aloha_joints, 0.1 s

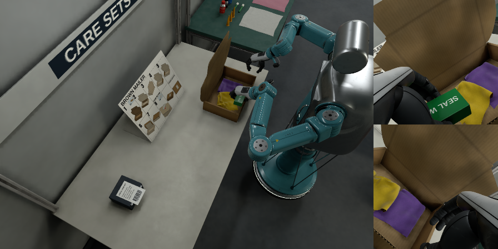R joints 89 38 -78 129 49 -97 84, 464 -115 161, 0 0 -100, 100 0 0, 34, tips 15 22 124, 21 72 126, 4 72 125. L joints 82 47 -74 133 45 -84 86, 471 115 161, 5 -22 -97, -100 1 -6, 40, tips 16 -17 124, 21 -73 125, 4 -72 125. Torso joints 258. Base. Camera 378 985 1228, 22 -48 -85, -90 -43 0
[1.432, 0.820, -1.284, 2.320, 0.782, -1.462, 1.492, 0.42, 0.016, -0.017, 0.124, 0.021, -0.073, 0.125, 0.004, -0.072, 0.125, 1.549, 0.669, -1.363, 2.257, 0.861, -1.697, 1.467, 0.36, 0.015, 0.022, 0.124, 0.021, 0.072, 0.126, 0.004, 0.072, 0.125, 0.258, 0.000, 0.000, 0.000]

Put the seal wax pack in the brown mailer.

[1.429, 0.790, -1.292, 2.284, 0.769, -1.457, 1.487, 0.27, 0.017, -0.034, 0.121, 0.021, -0.063, 0.123, 0.004, -0.066, 0.123, 1.568, 0.671, -1.352, 2.265, 0.857, -1.710, 1.466, 0.36, 0.015, 0.022, 0.124, 0.021, 0.072, 0.125, 0.004, 0.072, 0.125, 0.258, 0.000, 0.000, 0.000]
